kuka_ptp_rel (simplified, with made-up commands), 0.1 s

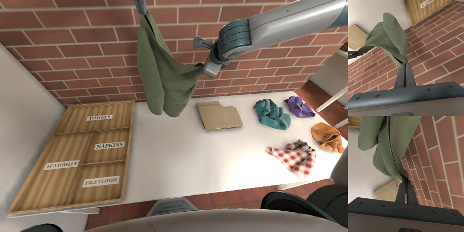R joints 128 41 -124 128 61 -64 33, 645 -204 1248, 68 1 -73, 64 -48 60, 4. L joints 122 21 -83 98 82 -93 -125, 663 33 1471, 65 -3 -76, 29 93 22, 3. Torso joints 845. Base. Head -7 51. Camera 133 -10 1564, 63 -7 -78, -11 -99 0

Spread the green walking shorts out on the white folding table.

R: PTP_REL {A1 1.87, A2 -0.04, A3 0.17, A4 -0.25, A5 3.01, A6 0.10, A7 -3.78}
R: GRIP(5.8)
L: PTP_REL {A1 0.05, A2 1.19, A3 0.04, A4 1.42, A5 0.76, A6 -0.06, A7 -1.44}
